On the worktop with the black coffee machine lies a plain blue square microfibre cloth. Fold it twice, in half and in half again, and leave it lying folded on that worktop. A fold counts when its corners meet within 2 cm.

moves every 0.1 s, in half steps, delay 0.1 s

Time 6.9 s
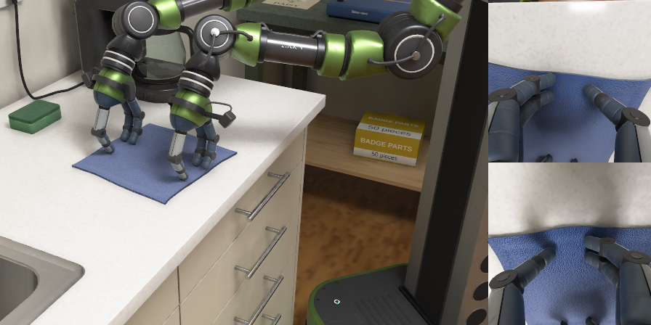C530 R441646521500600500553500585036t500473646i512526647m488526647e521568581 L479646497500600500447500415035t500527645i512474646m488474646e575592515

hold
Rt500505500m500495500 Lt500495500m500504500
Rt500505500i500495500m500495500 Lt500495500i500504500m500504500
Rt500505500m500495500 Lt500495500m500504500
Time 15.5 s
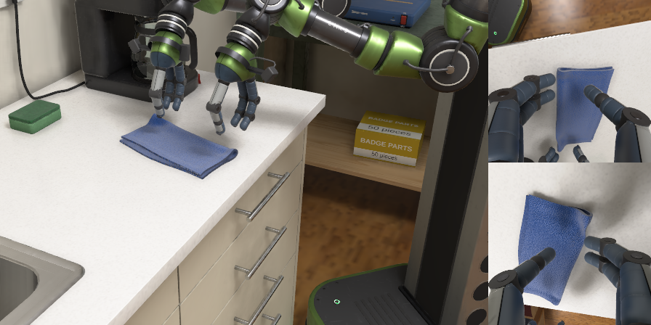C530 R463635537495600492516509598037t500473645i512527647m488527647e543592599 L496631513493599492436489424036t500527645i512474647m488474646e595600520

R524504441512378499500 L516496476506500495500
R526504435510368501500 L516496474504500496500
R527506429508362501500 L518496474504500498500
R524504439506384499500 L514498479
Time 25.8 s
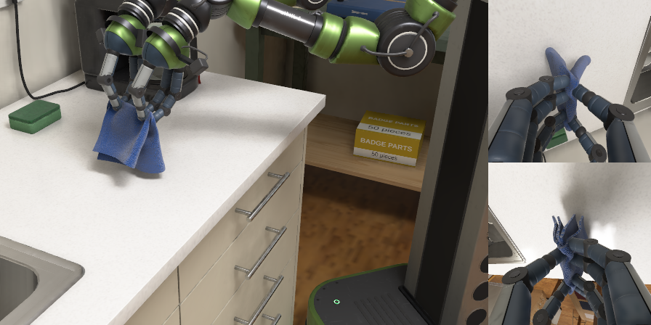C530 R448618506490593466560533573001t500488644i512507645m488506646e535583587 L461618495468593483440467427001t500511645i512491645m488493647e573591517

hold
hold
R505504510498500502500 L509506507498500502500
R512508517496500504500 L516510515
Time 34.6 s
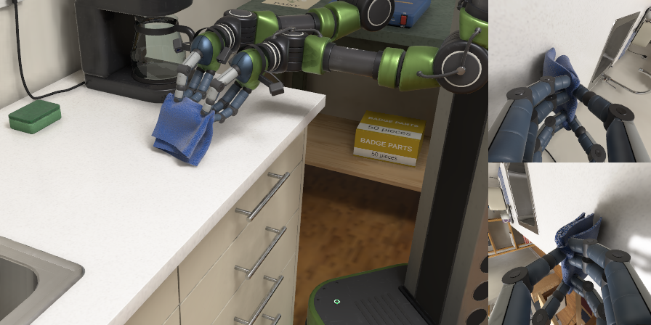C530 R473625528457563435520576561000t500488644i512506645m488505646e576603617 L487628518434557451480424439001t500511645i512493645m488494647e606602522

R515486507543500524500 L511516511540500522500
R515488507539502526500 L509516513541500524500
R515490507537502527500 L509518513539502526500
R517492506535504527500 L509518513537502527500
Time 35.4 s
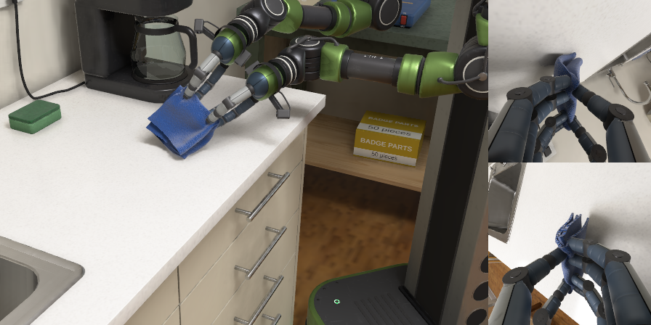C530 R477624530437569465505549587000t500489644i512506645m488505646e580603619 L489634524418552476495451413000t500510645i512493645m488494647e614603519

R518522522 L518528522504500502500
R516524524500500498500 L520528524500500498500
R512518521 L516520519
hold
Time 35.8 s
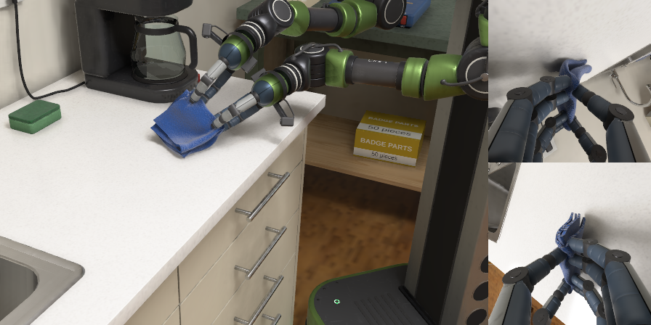C530 R480628534436570467505547588000t500489644i512506645m488505646e584603621 L491638527417552477494452412000t500510645i512493645m488494647e615603518

hold
hold
hold
R507506513493502491500 L513502511495500488500
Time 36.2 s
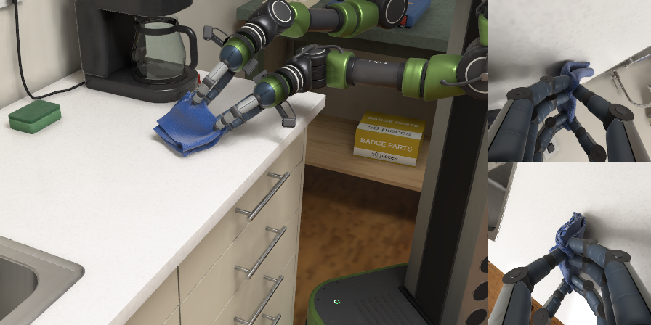C530 R480629534437570466505547588000t500489644i512506645m488505646e584603622 L491639528418552477494452412000t500510645i512493645m488494647e615603519

R513514529486504481500 L522504522488502479500
R518522540481506472500 L529506529483504470500
R520524542481506466500 L529506531481506466500
R518526540480508464500 L529506529482508464500
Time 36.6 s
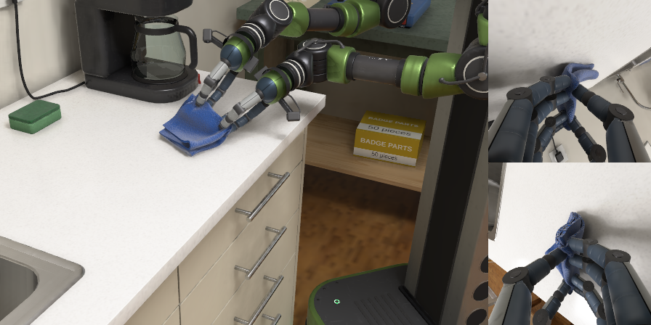C530 R483632539446575462514553584000t500489644i512506645m488505646e587603623 L495640532425561474485447417000t500510645i512492645m488494647e614603519

R518526538484510461500 L527504529484510461500
R516526537486510459500 L525504526486510459500
R515526533486510457500 L522504524486508459500
R513526531486510459500 L518502520488508459500
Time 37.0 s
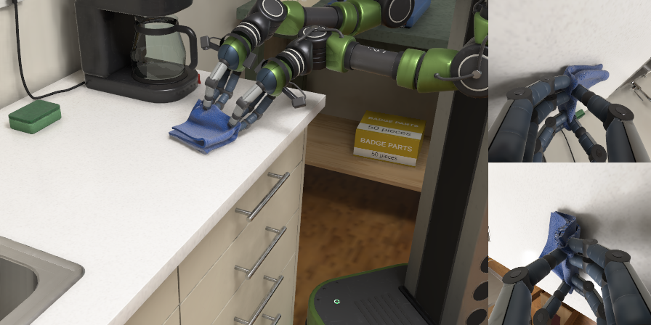C530 R486637545462582457531555578000t500489644i512506645m488506646e589603624 L500641536439574472468445423000t500510645i512492645m488494647e612603521

R511526527486510459500 L516502519488508459500
R508522521488508463500 L512500515488508461500
R508518515490508465500 L509500511490506465500
R505512510494504477500 L507498505494504477500
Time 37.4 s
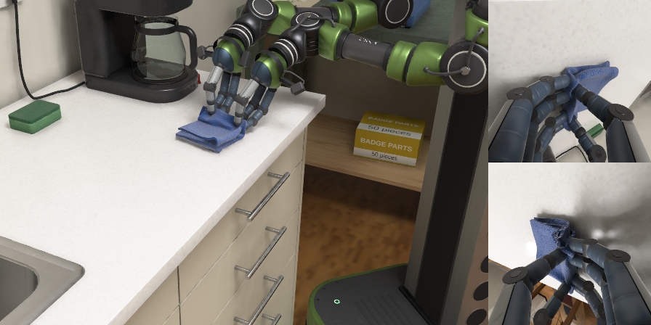C530 R487641549478586453546551572000t500489644i512506645m488506646e587603622 L502642540456584469453449428000t500510645i512492645m488494647e608602524

hold
hold
hold
hold
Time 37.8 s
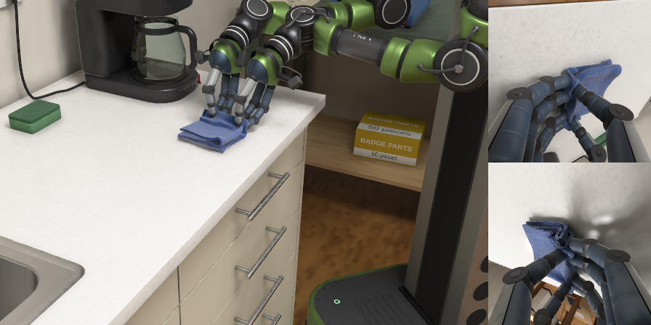C530 R488642550483586452550550571000t500489644i512506645m488506646e586603622 L502642540460586468450451429000t500510645i512492645m488494647e607602524

Rt500522488i500485492m500481490 Lt500474485i500517492m500521489
Rt500512493i500494496m500491494 Lt500485492i500508496m500510494
Rt500494500i500511501m500510499 Lt500505498i500492500m500491499
Rt500483502i500521502m500521500 Lt500518500i500482501m500480500
Rt500481503i500522502m500522501 Lt500520501i500480501m500478500
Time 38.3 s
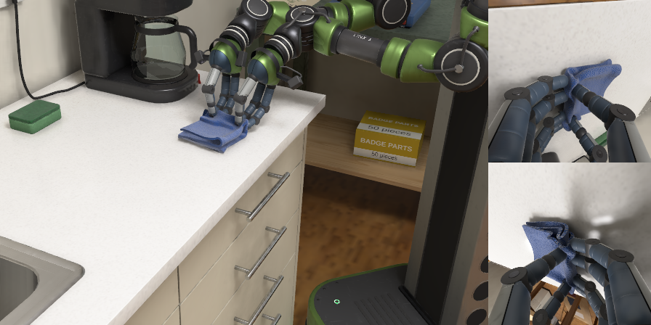C530 R488642550482586452550550571014t500484644i512515646m488514646e586603622 L502642540460586468450451429012t500515644i512485646m488487646e607602524

R502498500t500484502m500516501 Lt500517501m500482500
Rt500494500i500506500m500506500 Lt500506500i500494500m500492500
Rt500499500 Lt500501500i500499500m500499500
Ri500499500
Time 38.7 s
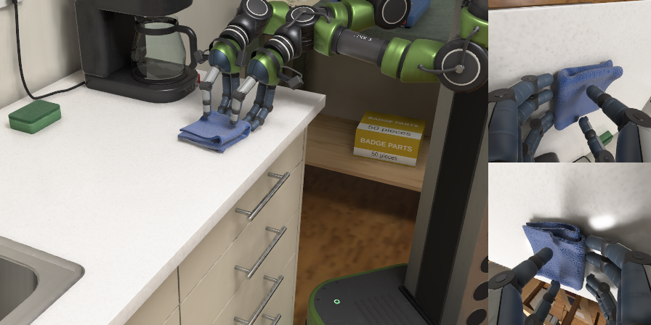C530 R488642550483586452550550571041t500470646i512528647m488528646e586603622 L502642540460586468450451429041t500530645i512471647m488472646e607602524

Rt500501500 Lt500499500
R504498502
R504494504502500498500 L504494504502500498500
R507488505504500496500 L505488506504500498500
R507480505508500495500 L507480505508500495500
R504472504509500493500 L504474504509500493500
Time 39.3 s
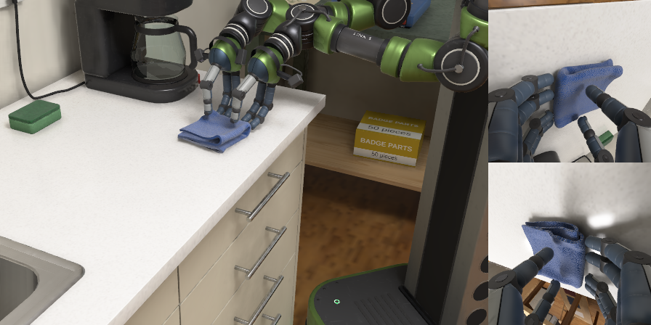C530 R488641551484587453551548572041t500471646i512528647m488528646e586603622 L502641540461587470449453428040t500529645i512472647m488472646e606602524

R504462500515500490500 L504464500515500488500
R500456498517500488500 L502458498519500486500
R498458496521500486500 L500454498519500486500
R489462495523502484500 L502456496517500488500
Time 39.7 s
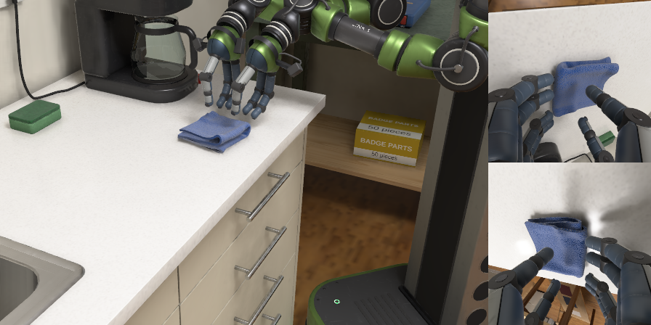C530 R488634551490592462553538576041t500471646i512528647m488528646e582603620 L503634541468592479446463424040t500529645i512472647m488472646e605602524

R477470488526502481500 L504460496515500488500
R460474484528502479500 L508462495513500491500
R446480479530500479500 L512464495513500491500
R435484476530500479500 L513466493511500493500
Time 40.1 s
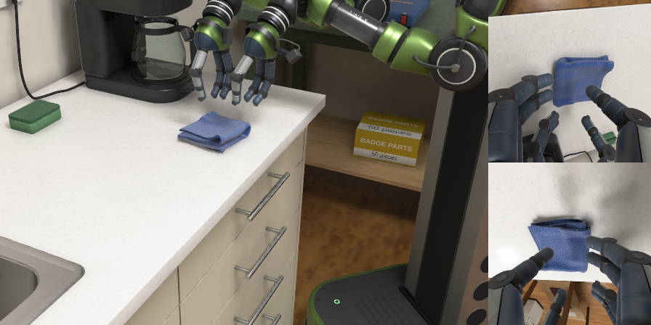C530 R483630549500597477557519580041t500471646i512528647m488528646e567602613 L504628540473595486444473422040t500529645i512472647m488472646e603601524

R433490476528498479500 L517468490511500493500
R434492478526498479500 L521470490511500493500
R434496480524498480500 L525470489509500493500
R434498482522498480500 L527472489507500493500
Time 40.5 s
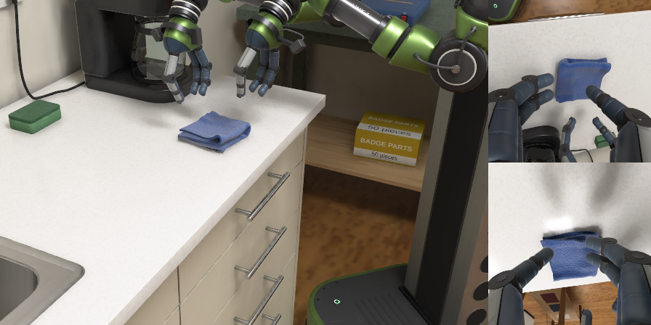C530 R471629545513599493557499582041t500471646i512528647m488528646e549595603 L507623539477597493443481420040t500529645i512472647m488472646e604602523

R432500485522496480500 L529474489507500493500
R430502487520496480500 L533478489
R427506489518496480500 L535480489506500495500
R431508491516496480500 L535484489
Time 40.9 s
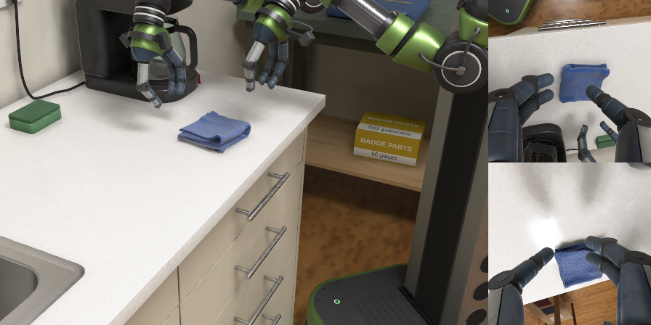C530 R459630543526597505554481582041t500471646i512528647m488528646e531583594 L512619537480598496443485419040t500529645i512472647m488472646e606602522

R453504495 L525488491
hold
hold
R502498502
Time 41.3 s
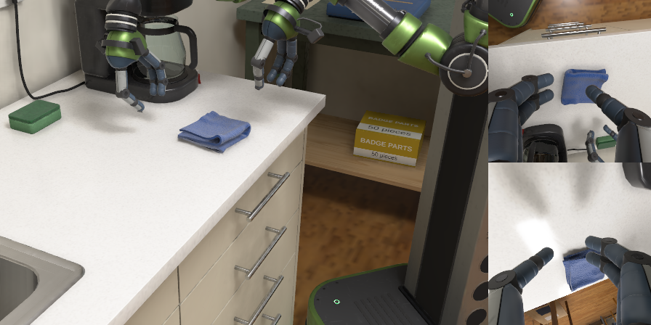C530 R453631542531594510552474581041t500471646i512528647m488528646e523575590 L514618536481598497442487419040t500529645i512472647m488472646e607602521

hold
Rt500499500i500501500m500501500 L502500500
R506486501500500504500t500491500i500509500m500509500
R515464505499502508500t500485500i500515500m500515500
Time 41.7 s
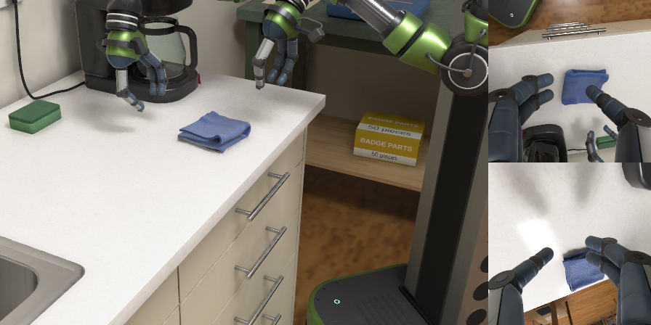C530 R453631542530595510552475581044t500469646i512530647m488530647e523575590 L515618536481598497442487419040t500529645i512472647m488472646e607602521

R525444506495502515500m500513500
R529434509496504517500
R531432509496504517500
R529434509496504517500
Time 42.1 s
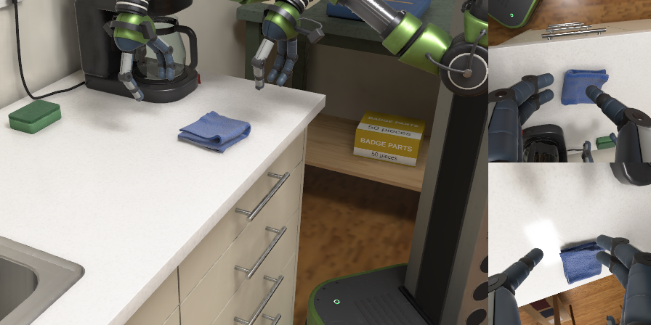C530 R457621544522597507556482581069t500456646i512542647m488542647e530582593 L515618536481598497442487419040t500529645i512472647m488472646e607602521

R523448506497502512500
R514468503
hold
R504496500500500500500
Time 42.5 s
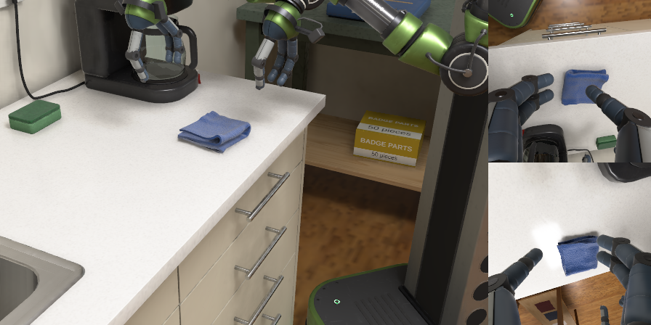C530 R459614544516599505557486581070t500456646i512543647m488543646e533584594 L515618536481598497442487419040t500529645i512472647m488472646e607602521

hold
hold
R502498502
hold
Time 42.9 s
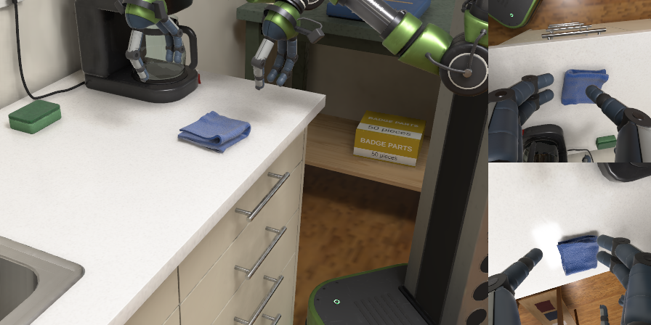C530 R460614544516599505557486581070t500456646i512543647m488543646e533584594 L515618536481598497442487419040t500529645i512472647m488472646e607602521

hold
hold
hold
hold
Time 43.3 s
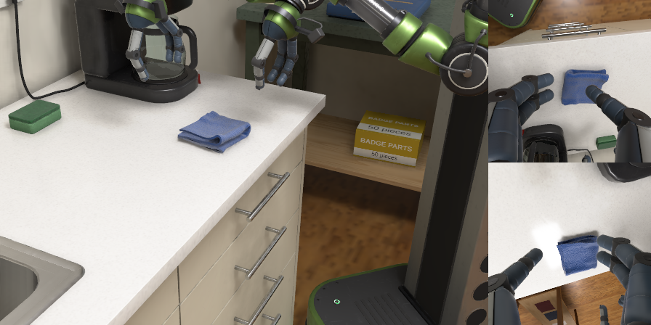C530 R459614544516599505557486581070t500456646i512543647m488543646e533584594 L515618536481598497442487419040t500529645i512472647m488472646e607602521

done
